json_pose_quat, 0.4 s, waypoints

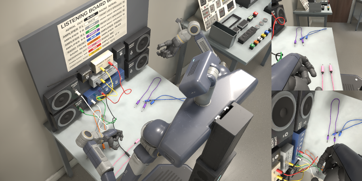R 478 -240 380, 38 92 -10, 9 -14 -99, 12, tips 17 27 107, 17 66 108, 6 43 74, -10 40 66, -21 39 60. L 312 201 117, -53 -24 -81, -38 92 -3, 13, tips 18 -27 107, 17 -66 108, 6 -44 74, -10 -40 66, -21 -39 60. Base. Camera -272 718 1571, 42 -45 -79, -71 -70 2
{"right": {"position": [0.478, -0.240, 0.380], "rotation": [0.648, -0.735, 0.097, -0.175], "gripper": 0.012, "thumb": [0.017, 0.027, 0.107], "index": [0.017, 0.066, 0.108], "middle": [0.006, 0.043, 0.074], "ring": [-0.010, 0.040, 0.066], "little": [-0.021, 0.039, 0.060]}, "left": {"position": [0.312, 0.201, 0.117], "rotation": [0.300, 0.181, -0.934, 0.073], "gripper": 0.013, "thumb": [0.018, -0.027, 0.107], "index": [0.017, -0.066, 0.108], "middle": [0.006, -0.044, 0.074], "ring": [-0.010, -0.040, 0.066], "little": [-0.021, -0.039, 0.060]}, "base": [0.000, 0.000, 0.000]}

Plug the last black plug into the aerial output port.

{"right": {"position": [0.477, -0.240, 0.380], "thumb": [0.018, 0.028, 0.107], "ring": [-0.010, 0.040, 0.065], "little": [-0.022, 0.040, 0.059]}, "left": {"position": [0.310, 0.202, 0.042], "rotation": [0.265, -0.041, -0.959, 0.094], "thumb": [0.017, -0.027, 0.106], "index": [0.017, -0.067, 0.107]}}
